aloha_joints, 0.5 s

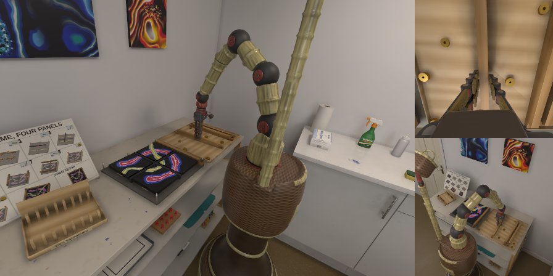R joints 21 23 24 102 0 30 -24, 527 -194 908, 0 0 -100, 5 -100 0, 23. Torso joints 265. Base. Camera -106 883 1515, 41 -79 -45, -86 -51 10
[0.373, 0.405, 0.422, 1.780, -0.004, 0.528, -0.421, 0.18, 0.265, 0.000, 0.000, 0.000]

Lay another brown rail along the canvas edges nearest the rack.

[0.369, 0.436, 0.365, 1.813, -0.003, 0.521, -0.418, 0.09, 0.265, 0.000, 0.000, 0.000]
